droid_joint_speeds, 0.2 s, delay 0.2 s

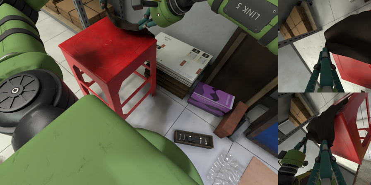R joints 99 -14 -86 64 -72 51 -106, 436 314 488, -1 71 -70, 0 -70 -71, 3. L joints 91 78 -71 105 62 -111 20, 442 518 485, 16 50 -85, 10 -86 -49, 4. Torso joints 118. Camera 101 44 771, 38 33 -86, 65 -76 0

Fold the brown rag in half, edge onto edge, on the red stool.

[0.23, 0.08, -0.22, 0.76, -0.33, -0.39, 0.84, 1.00, -0.01, 0.99, -0.07, 0.81, 0.10, 0.56, 0.17, 1.00, 0.001]
